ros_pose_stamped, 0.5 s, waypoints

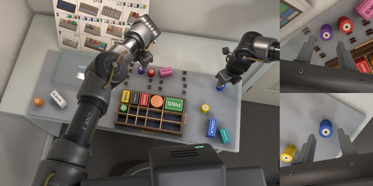R 515 -328 79, 0 0 -100, 42 -91 0, 44. L 627 25 96, -1 0 -100, -86 -51 1, 44. Base. Camera 103 57 1113, 35 -2 -93, -8 -100 -1
right_pose: {position: {x: 0.5148, y: -0.3277, z: 0.0787}, orientation: {x: 0.977, y: 0.214, z: 0.000, w: 0.002}}
right_gripper: {position: 0.0441}
left_pose: {position: {x: 0.6271, y: 0.0247, z: 0.0965}, orientation: {x: 0.869, y: -0.495, z: -0.002, w: 0.004}}
left_gripper: {position: 0.0439}
base: {forward: 0.0000, left: 0.0000, turn_left: 0.000}

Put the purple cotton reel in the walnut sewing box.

right_pose: {position: {x: 0.5143, y: -0.3280, z: 0.0790}, orientation: {x: 0.977, y: 0.214, z: 0.000, w: 0.002}}
left_pose: {position: {x: 0.6268, y: 0.0239, z: 0.0507}, orientation: {x: 0.868, y: -0.496, z: -0.001, w: 0.003}}
base: {forward: -0.0001, left: 0.0000, turn_left: 0.000}
